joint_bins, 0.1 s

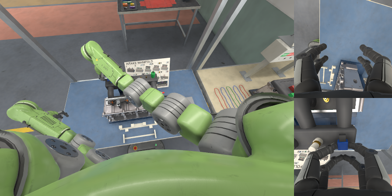R joints -39 58 0 45 134 118 88, 596 194 339, 16 1 -99, -1 100 1, 20, tips 18 -18 146, 18 18 146, -18 5 143, -18 -5 143. L joints 52 -11 53 66 128 138 -94, 335 518 237, 0 -1 -100, 98 18 0, 84, tips 18 50 146, 18 -50 147, -18 -50 147, -18 50 147. Torso joints 830. Base. Camera 97 -6 936, 45 -7 -89, -14 -99 0

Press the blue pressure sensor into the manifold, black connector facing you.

128 128 128 128 128 128 128 43 128 128 128 128 128 128 128 128 128 128 128 128 128 128 128 128 128 128 128 171 128 128 128 128 128 128 128 128 128 128 128 128 128 128 128 128
